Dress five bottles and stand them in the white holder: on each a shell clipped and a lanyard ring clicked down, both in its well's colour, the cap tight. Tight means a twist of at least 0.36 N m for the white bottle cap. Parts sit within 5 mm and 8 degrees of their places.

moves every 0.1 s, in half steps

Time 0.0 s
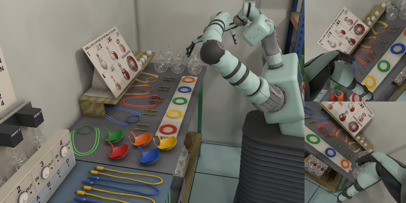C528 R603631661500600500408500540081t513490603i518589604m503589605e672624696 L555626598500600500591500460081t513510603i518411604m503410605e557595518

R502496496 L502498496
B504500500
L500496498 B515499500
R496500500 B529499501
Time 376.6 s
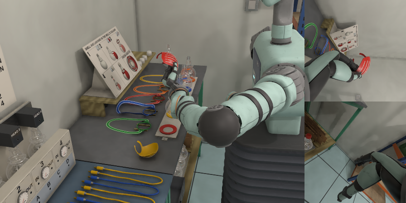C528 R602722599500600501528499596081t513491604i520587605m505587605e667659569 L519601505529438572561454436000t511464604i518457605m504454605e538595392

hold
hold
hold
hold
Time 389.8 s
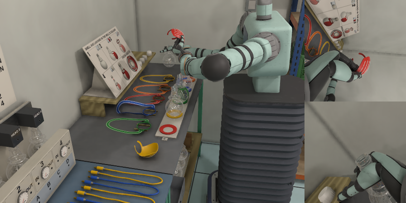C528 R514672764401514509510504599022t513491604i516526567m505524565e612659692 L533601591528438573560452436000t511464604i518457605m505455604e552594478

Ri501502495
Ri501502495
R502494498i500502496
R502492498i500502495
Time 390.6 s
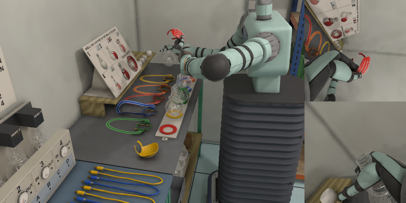C528 R514669765401514509510504599023t513491604i516528563m505525565e613658693 L533601591528438573560452436000t511464604i518457605m505455604e552594478

R502480498
R502484498
hold
hold
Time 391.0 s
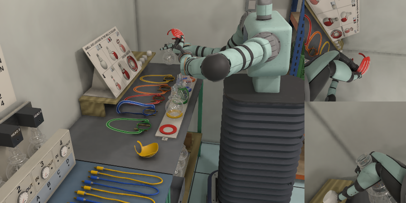C528 R514667764401514509510504599023t513491604i516528563m505525565e614658694 L533601591528438573560452436000t511464604i518457605m505455604e552594478

hold
R502460498e515486523
R502426496502498500500e526474538
R501418480502492504500e532474536
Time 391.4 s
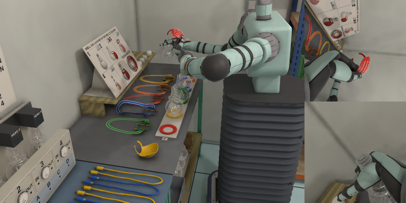C528 R514657764401513508509504600023t513491604i516528563m505525565e617655698 L533601591529438573560452436000t511464604i518457605m505455604e552594478

R501420458501482510500e536476530
R500436434499474514500e541484521
R497452414495468518500e539492512
R496460406493464520500e536494508
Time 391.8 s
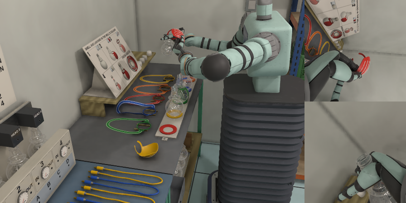C528 R513644747401502488488506599023t513491604i516528563m505525565e626652703 L534601591528438573560452436000t511464604i518457605m505455604e552594478

R496462406493462522500e530492508
R496460406493462522500
R496460406493462520500
R496458406491462521500
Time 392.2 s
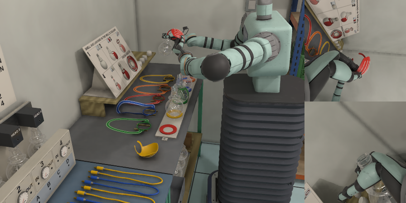C528 R512637729407488465464508593023t513491604i516528563m505525565e631650704 L533601591528438573560452436000t511464604i518457605m505455604e552594478

R494458405491462521500
R494456405491462521500
R494456405491464521500
R496456406493464520500
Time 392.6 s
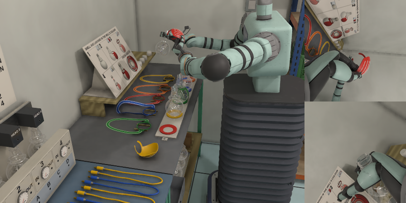C528 R511628707423471443439507579023t513491604i516528563m505525565e630650704 L533601591528438573560452436000t511464604i518457605m505455604e552594478

R496454406493464520500
R496454406491466521500
R496454406491466521500
R494454403491466519500e457508489
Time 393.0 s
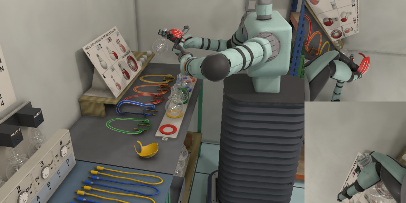C528 R510618686445456429420501560023t513491604i516528563m505525565e624650704 L533601591528438573560452436000t511464604i518457605m505455604e552594478

R494456403491468519500
R496458404491468519500 L498500502502500500500
R498458404491468519500 L494502504504500502500
R498460402493470520500 L492502503504498502500
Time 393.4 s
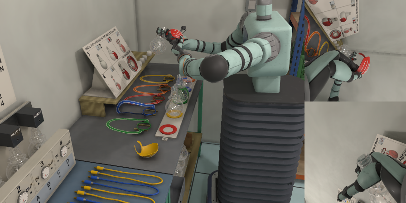C528 R510608661474443422408491537023t513491604i516528563m505525565e613653699 L532602592529437572561454435000t511464604i518457605m505455604e551596479

R496462402493472520500 L492502503
R496462400493472520500 L492502505504498500500
R498464402493474518500 L492502505
R500470408495476516500 L492504503504498502500
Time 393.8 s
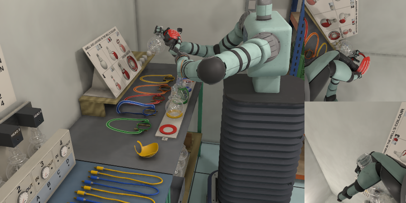C528 R510600639498436423404480519023t513491604i516528562m505525565e600654691 L529603593528435570562456435000t511464604i518457605m505455604e549598480

R499476416495478516500 L494504504
R501478426495482516500e453504453 L494502506504500500500
R502482436497486514500 L492502505504498500500
R503488448499490512500 L494502506504498502500
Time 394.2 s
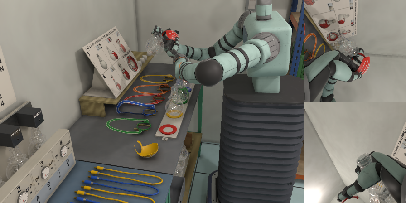C528 R510596624516435426405469507023t513491604i516528562m505525565e589655682 L527604594528433569563459434000t511464604i518457605m505455604e548600482

R502490462499492510500 L494502506
R503492480
hold
L504496502
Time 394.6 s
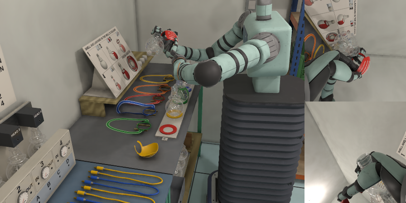C528 R510595620519435426406466505023t513491604i516528562m505525565e586654679 L526604594529433568563460434000t511464604i518457605m505455604e547601483

hold
hold
hold
R502498502
R502498502500500502500 L502498502
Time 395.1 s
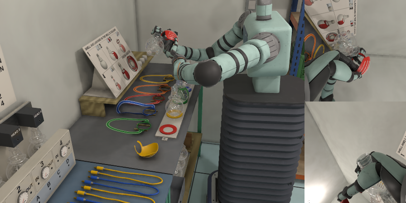C528 R510596620519435426406466505023t513491604i516528562m505525565e586654679 L526604594528433568563459434000t511464604i518457605m505455604e547601483

R502496502
hold
hold
hold
L500500506502500498500
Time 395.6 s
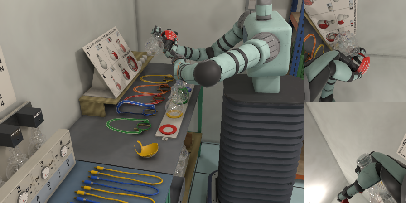C528 R510595620520435426406466505023t513491604i516528562m505525565e586654679 L526605595528433568563459434000t511464604i518457605m505455604e547601483

L493502510502498494500
L491504511500498494500
L493504512500498496500
L491504511
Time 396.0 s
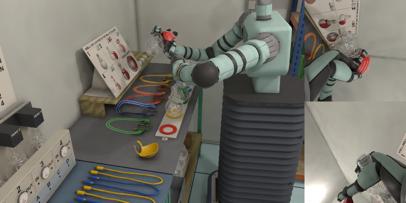C528 R510595620520435426406466505023t513491604i516528562m505525565e586654679 L524606597525431568562458434000t511464604i518457605m505455604e545604486

L489502509500500498500
L492502507
L494502508
hold
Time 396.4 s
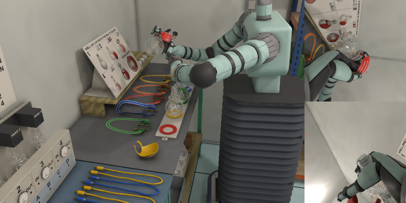C528 R510595620520435426406466505023t513491604i516528562m505525565e586654679 L521607599525431568562457434000t511464604i518457605m505455604e544605488

hold
hold
hold
L502496502496498506500
L500494504491496513500
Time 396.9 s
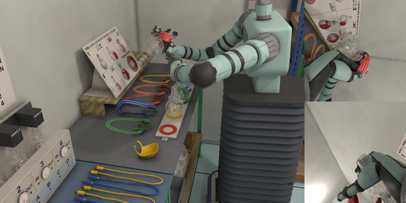C528 R510595620520435426406466505023t513491604i516528562m505525565e586654679 L521607599525432569563458435000t511464604i518457605m505455604e544604488

L500492506489496515500
L500492506489496513500
L496496506490492507500
L494500508488488497500
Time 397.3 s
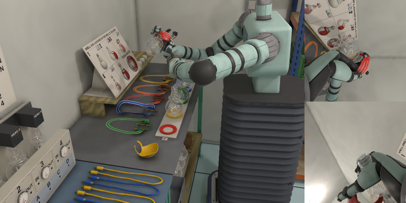C528 R510595620520435426406466505023t513491604i516528562m505525565e586654679 L520607600528440575569458441000t511464604i518457605m505455604e544602488

L494502508486486493500
L492504505485482491500
L492504505485480491500
L492504507485480491500
